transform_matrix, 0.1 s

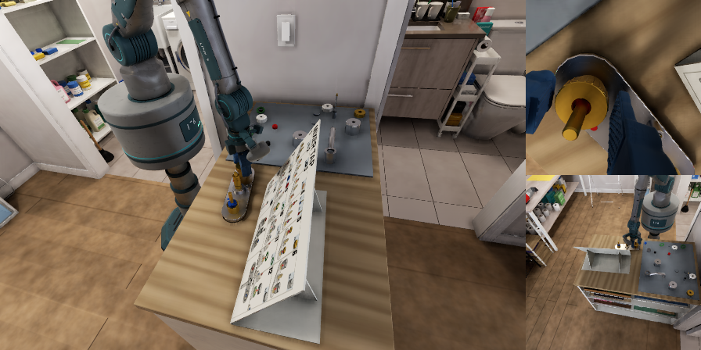R 449 -204 46, 0 0 -100, 65 -76 0, 54. Base. Camera 694 -761 615, -23 68 -70, 97 24 -8
matrix: 0.761 0.649 0.002 0.449 0.649 -0.761 0.001 -0.204 0.002 0.001 -1.000 0.046; gripper: 0.054
base: 0.000 0.000 0.000

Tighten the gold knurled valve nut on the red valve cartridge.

matrix: 0.644 0.765 0.001 0.452 0.765 -0.644 0.002 -0.201 0.002 -0.001 -1.000 0.047
